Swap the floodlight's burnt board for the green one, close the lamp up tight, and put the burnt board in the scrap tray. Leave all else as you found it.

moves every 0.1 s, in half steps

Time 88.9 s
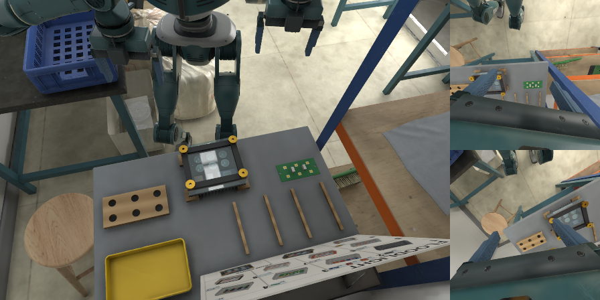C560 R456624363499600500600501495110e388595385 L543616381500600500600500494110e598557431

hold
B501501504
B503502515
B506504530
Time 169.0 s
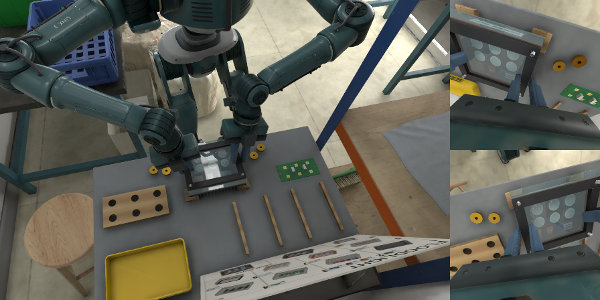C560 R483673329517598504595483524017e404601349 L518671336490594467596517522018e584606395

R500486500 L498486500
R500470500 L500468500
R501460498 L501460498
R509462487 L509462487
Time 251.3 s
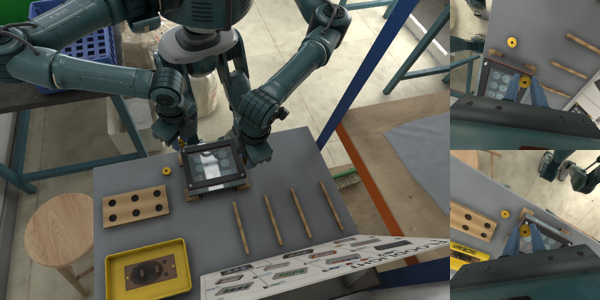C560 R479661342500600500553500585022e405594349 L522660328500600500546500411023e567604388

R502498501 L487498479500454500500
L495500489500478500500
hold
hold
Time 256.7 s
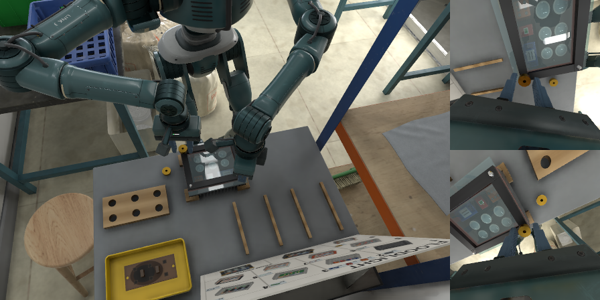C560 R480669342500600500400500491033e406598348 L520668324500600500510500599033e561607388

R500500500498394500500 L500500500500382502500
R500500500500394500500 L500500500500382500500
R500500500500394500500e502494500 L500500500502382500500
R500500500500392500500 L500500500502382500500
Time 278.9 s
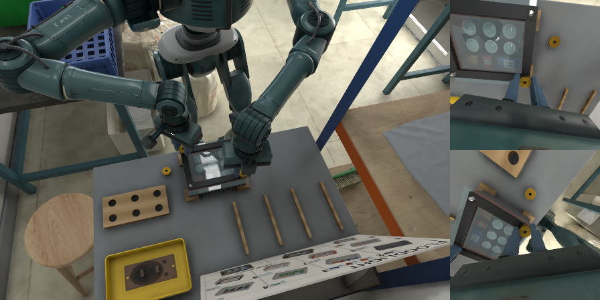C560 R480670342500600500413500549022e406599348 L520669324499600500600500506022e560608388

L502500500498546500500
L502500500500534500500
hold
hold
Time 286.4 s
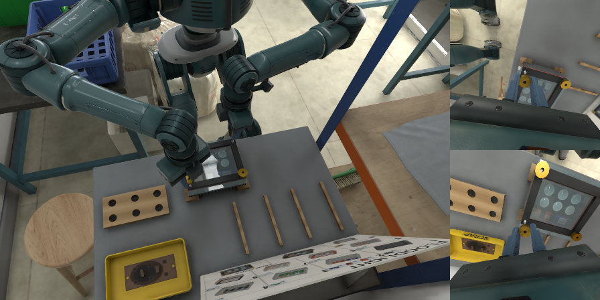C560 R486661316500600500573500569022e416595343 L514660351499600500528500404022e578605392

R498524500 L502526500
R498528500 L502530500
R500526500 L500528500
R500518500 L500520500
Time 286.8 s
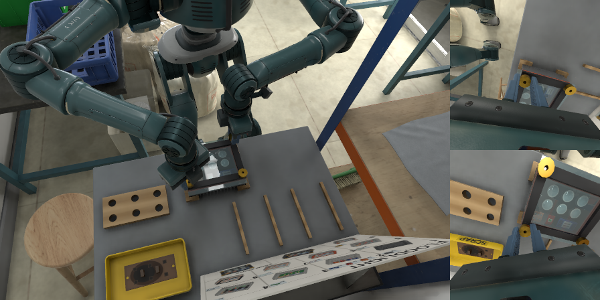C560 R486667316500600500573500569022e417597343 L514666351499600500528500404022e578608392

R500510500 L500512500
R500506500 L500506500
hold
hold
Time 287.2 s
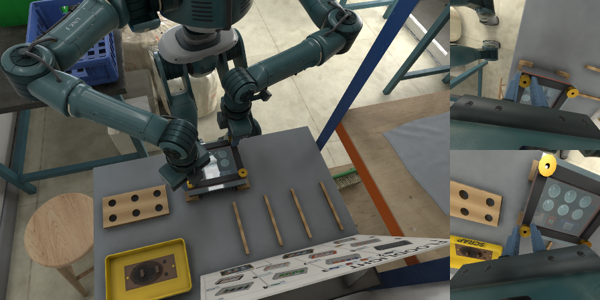C560 R486668316500600500572500569022e417598343 L514668351499600500528500404022e578609392

R498502500500550502500 L500500500500544498500
R498502500500600502500e502494500 L500500500500590498500
R498502500502618501500 L500500502500606500500
R498502499502618501500 L500500502500606500500
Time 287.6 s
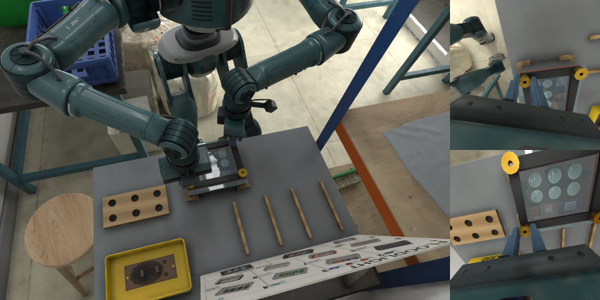C560 R486668316500600500599500517022e417597342 L514668350499600500476500403022e577608392

R498502499502618501500 L500500502500606498500
R498502499500618502500e502498500 L500500502498606499500
R498502499500620502500 L501500504498608500500
R496502499500620502500 L501500504500608500500
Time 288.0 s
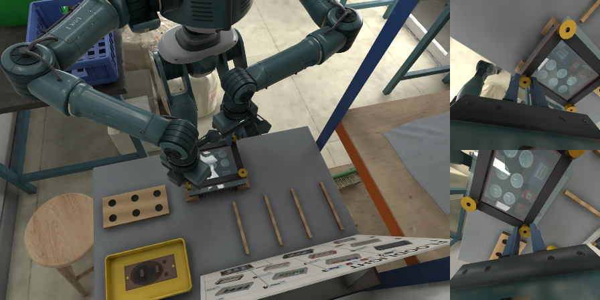C560 R486668316500600500575500434022e417597342 L514668350499600499413499450022e577608392

R496502499500620502500e502496500 L501500504500608500500
R496502499502620501500 L503500503500608498500
R496502501502620501500 L503500503500608498500
R496502501502620501500e502496500 L503500503500608498500
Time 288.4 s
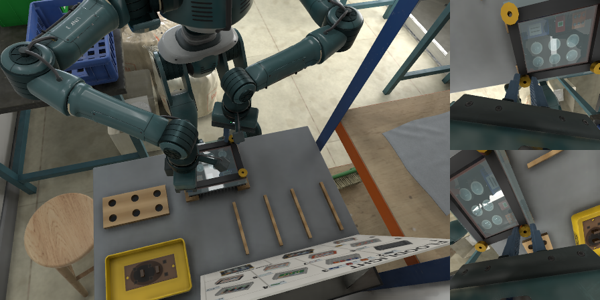C560 R486669316501600500495500400022e417597342 L514668350499600499404499529022e577607392

R496502501502616501500 L503500503500608498500
R496502501502614501500 L505500503500612498500
R496502501502612501500 L505500503500616498500
R496502501504608501500e502496500 L505500503500616498500
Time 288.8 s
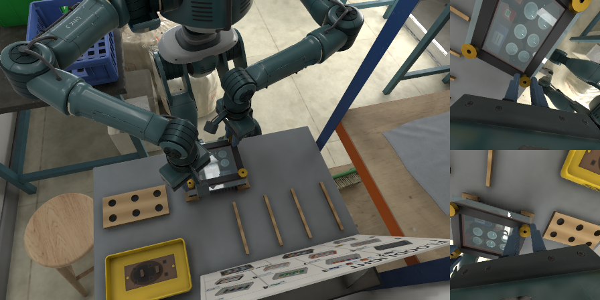C560 R486669316500600499421500438022e417597342 L514668350499600500458500591022e577606392

R496502501504610501500 L505500503499620496500
R496502501502608501500 L504500501499620496500
R499502502502608501500 L506500501500618498500
R499502502502608501500 L506500501498618499500
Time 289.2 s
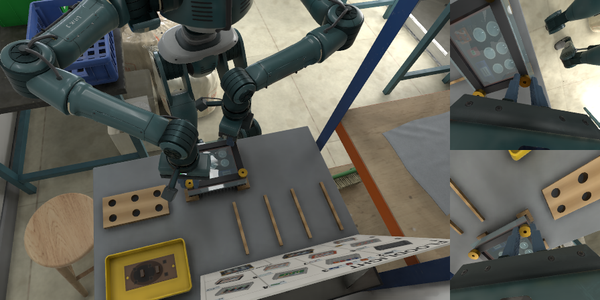C560 R486669316500600499401500515022e417596342 L514668351499600500545500589022e577606392

R499502502502608501500e504494499 L506500501498620499500
R499502502502606500500 L504500499498616499500
R499502502502608500500 L504500499498618499500
R499502502502608501500 L504500499498620499500
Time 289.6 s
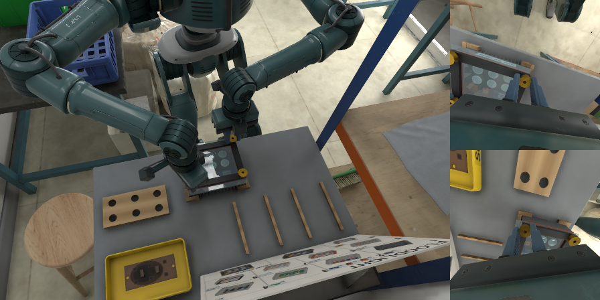C560 R486669316500600499435501576022e417595342 L514668351499600500595501532022e577606392

R500502502502608500500e502496500 L504500499498618499500
R500502500504592499514 L504500499498600499514
R500502500502516500511 L501500498500518500511
R500502500500436500500 L500500498500432500500
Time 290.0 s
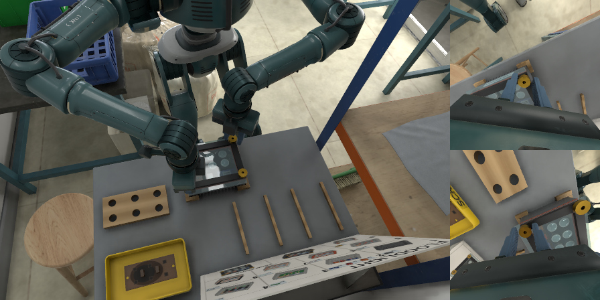C560 R486669316500600500492500600033e418595342 L515668351499600500593501464033e577605392

R500500500500400500500 L498500500500390500500
R500498500500392500500e502498500 L500500500500380500500
R500500500500392498500 L500500500500380500500
R500500500500394498500 L500500500500382500500
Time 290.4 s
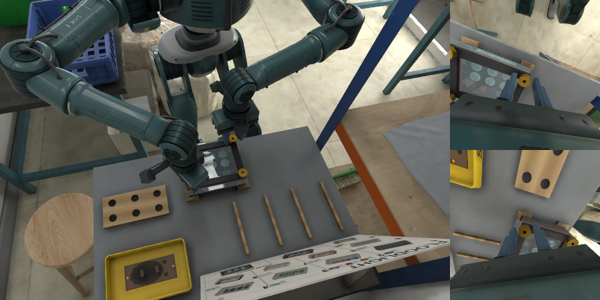C560 R486669316500600500424500565033e417596342 L514668351500600500588500547033e577605392

R500500500498394500500 L500500500500382502500
R500500500498392500500e502498500 L500500500500380502500
R502500500500394498500 L500500500502384500500
R500498500500394498500 L500498500502382500500
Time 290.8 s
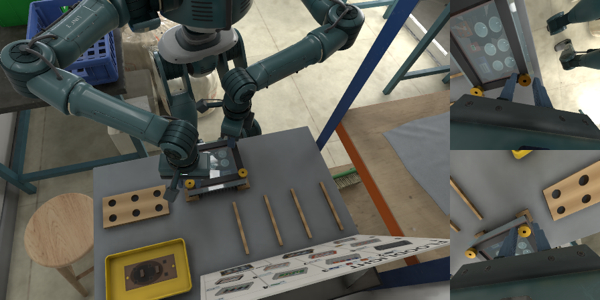C560 R486669316500600500400500500033e417596342 L514668351500600500529500596033e577606392

R498500500498394500500 L500500500500382500500
R500500500498392500500e502498500 L500500500500382500500
R502500500500392500500 L500500500500386500500
R502500500500388498500 L500500500500386500500
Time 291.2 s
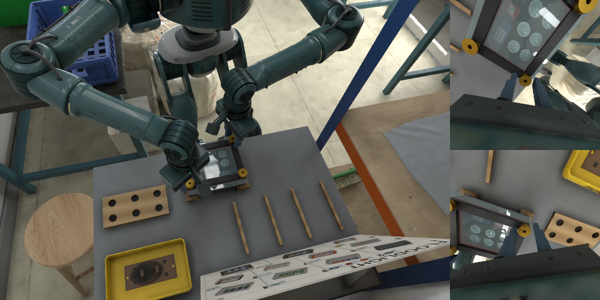C560 R486669316500600500439500420033e418596342 L514668351500600500435500576033e577606392

R500500500500386498500 L500500500500390500500
R498500500500384500500e500498500 L500500500500392500500
R500500500498380500500 L500500500500392500500
R500500500498380499500 L500500500500392500500
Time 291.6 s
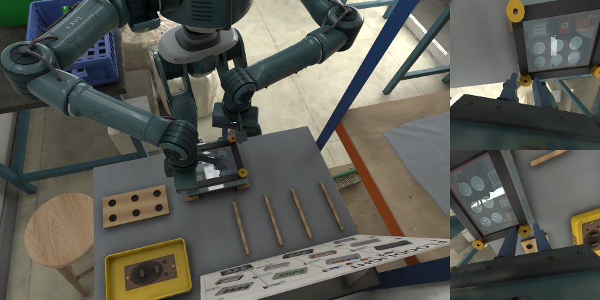C560 R486669316500600500523500403033e417597342 L514668351500600500400500503033e577607392

R498502500500382500500 L500500500500394500500
R500500500500382500500e502498500 L500500500500394500500
R502500500500382500500 L500500500500394502500
R500498500500384498500 L500500500500394502500
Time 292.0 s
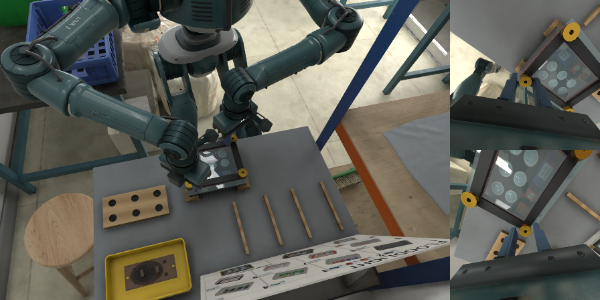C560 R486669316500600500591500457033e417597342 L514668351500600500429499430033e577608392

R500500500500382498500 L500500500500394500500
R500500500498382500500e500498500 L500500500502394500500
R500500500498382500500 L500500500502392500500
R500500500500398500467 L500500500500408500467
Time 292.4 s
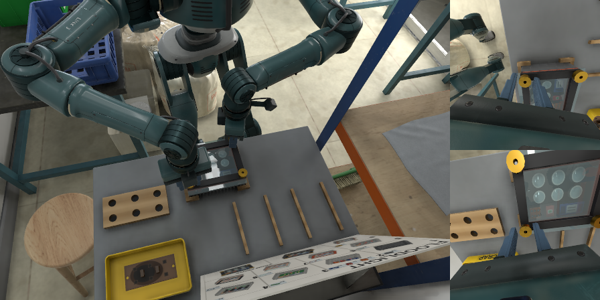C560 R486669316500600500590500544033e417598342 L514668351500600500502500400033e577608392

R500502498500480500500 L500500500500484500500
R500500500500570500500e502496500 L500500500500564500500
R500500498500610500500 L500500502500600500500
R498500499500620500500 L500500502500606500500
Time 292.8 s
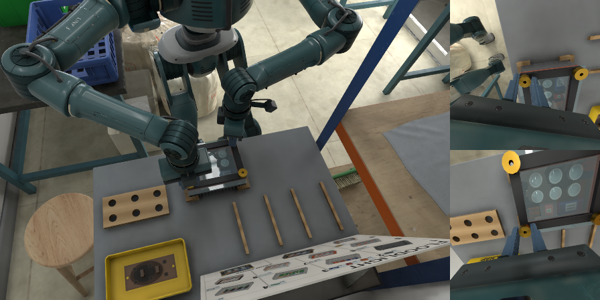C560 R486669316500600500598500518023e417598342 L514668350500600500476500403024e577608392

R498500499500622502500e502496500 L500500502500608500500
R498500499502622501500 L500500502500608500500
R498500499500620502500 L500500502500606500500
R498500499500620502500 L501500504498608500500
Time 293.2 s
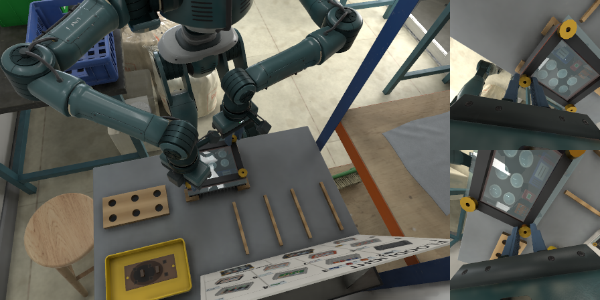C560 R486669316500600500575500434023e417597342 L514668350500600500413500450024e577608392

R498500499500620502500e502496500 L501500504498608500500
R496500499502620501500 L503500503500606500500
R496500499502620501500 L503500503501606498500
R496500499500620502500e502496500 L503500503500608498500
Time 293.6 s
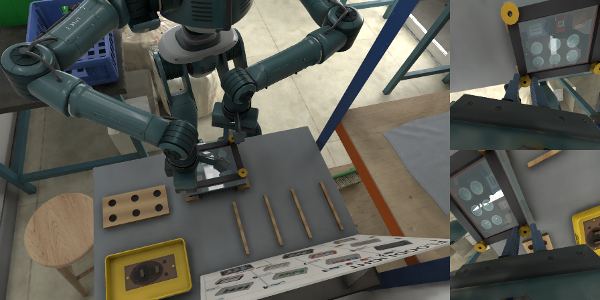C560 R486669316501600500495500400023e417597342 L514668350499600499404500529024e577607392

R496500501500616502500 L503500503500610498500
R496500501502614501500 L505500503500612498500
R496500501502614501500e504494499 L505500503500616498500
R498500500502612501500 L505500503500618498500
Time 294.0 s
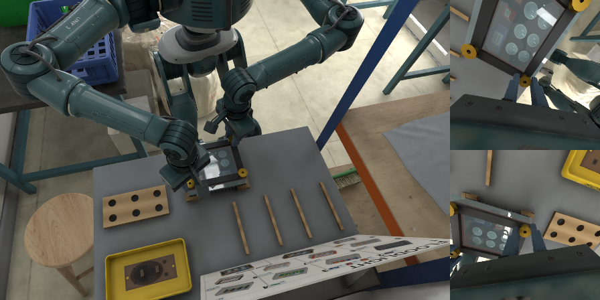C560 R486669316501600500421500438023e417596342 L514668350499600499458500591024e577606392

R498500500502610501500 L505500503500618498500
R498500500502610501500 L504500501499620496500
R498500500500608502500 L504500501499618496500
R498500500500606502500e502496500 L504500501500618498500
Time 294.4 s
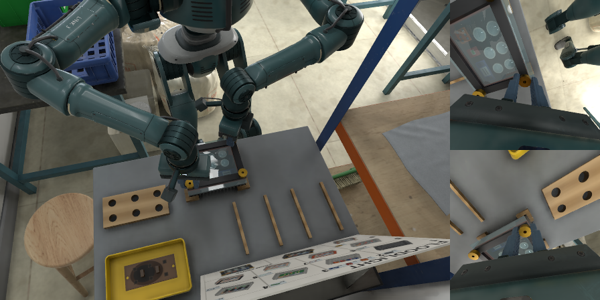C560 R486669316500600500401500515023e417596342 L514668351500600500544500590024e577606392

R498500500502608501500 L504500501500620500500
R498500500502608501500 L504500499498618499500
R498500500500608502500e504494499 L504500499498618499500
R500500502500608502500 L504500499500620500500
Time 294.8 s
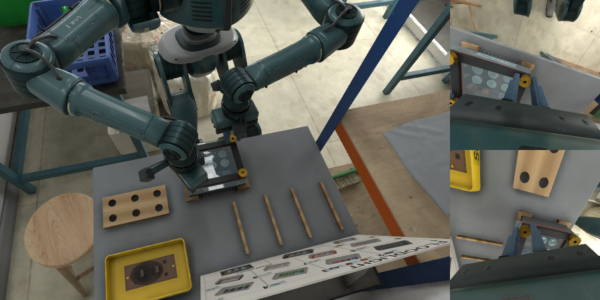C560 R486669316500600500443500582022e418595342 L514668351500600500598500521024e577605392

R500500502502606501500 L504500499500618500500
R500500502502590500515 L504500499500600500515
R500500500500518500511 L502500500500520500510
R500500500500444500500 L502500500500438500500
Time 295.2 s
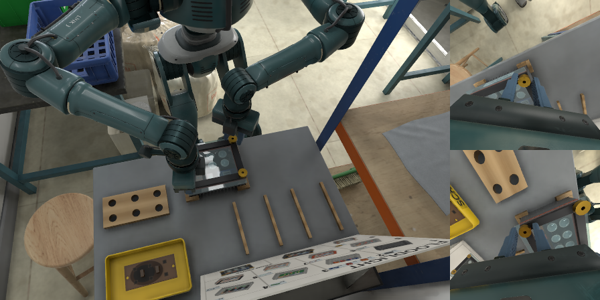C560 R486669316500600500492500600033e417596342 L515668351500600500593500464033e577605392

R500500500500444500500e502496500 L500500500500440500500
L498500500500476500500
R502500500500496500500
L500502500
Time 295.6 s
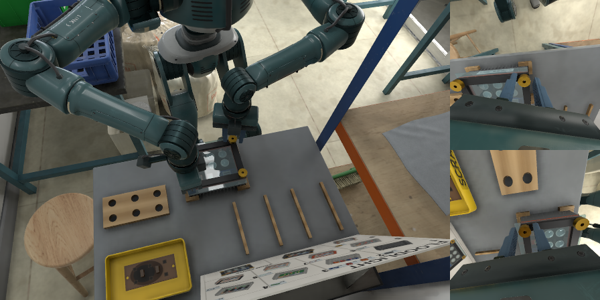C560 R486669316500600500468500595033e418595342 L514668351500600500600500490034e577605392

R500500500
hold
hold
R500500500500456500500 L500500500500450500500
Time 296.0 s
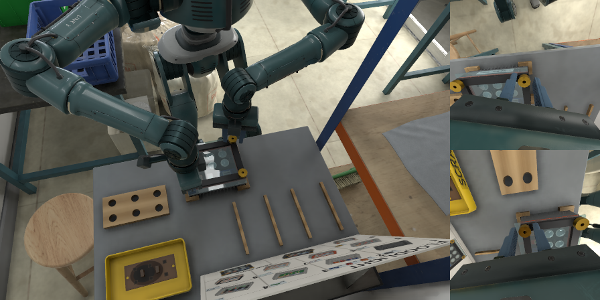C560 R486669316500600500464500593033e418595342 L514668351500600500600500495034e577605392

R500500500500410500500 L500500500500400500500
R500500500500394500500 L500500500500382500500
R500500500500394498500e500500500 L500498500500382500500
R500500500500394498500 L500500500500384502500
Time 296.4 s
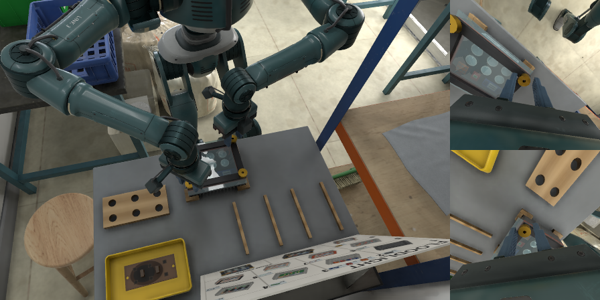C560 R486669316500600500413500549033e418596342 L515668351500600500576500565034e577605392

R500500500498392499500 L500500500500380502500
R500502500498394500500 L500500500500382500500
R500500500498394500500e502498500 L500500500502382500500
R500500500500394498500 L500500500500384500500
